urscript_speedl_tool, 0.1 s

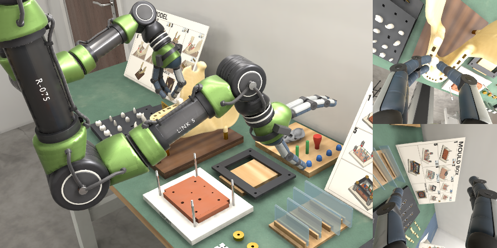R 216 548 883, 81 48 34, 41 -87 27, 126, tips 0 -75 146, 12 74 147, -12 74 147. L -107 623 1295, -1 100 0, 84 1 -54, 11, tips 0 12 145, 12 -15 146, -12 -18 147. Base. Camera 809, -5 49 87, 100 10 0

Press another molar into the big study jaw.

speedl(in_tool([0.000, 0.000, 0.000, 0.00, 0.00, 0.00]), a=5) # right
rq_move(0) # right
set_thumb([0.000, 0.000, 0.000]) # right
set_index([0.000, 0.000, 0.000]) # right
set_middle([0.000, 0.000, 0.000]) # right
speedl(in_tool([-0.002, 0.148, -0.012, 0.03, 0.00, -0.05]), a=5) # left
rq_move(255) # left
set_thumb([0.000, 0.000, 0.000]) # left
set_index([0.000, 0.000, 0.000]) # left
set_middle([0.000, 0.000, 0.000]) # left
set_base([0.000, 0.000, 0.00])
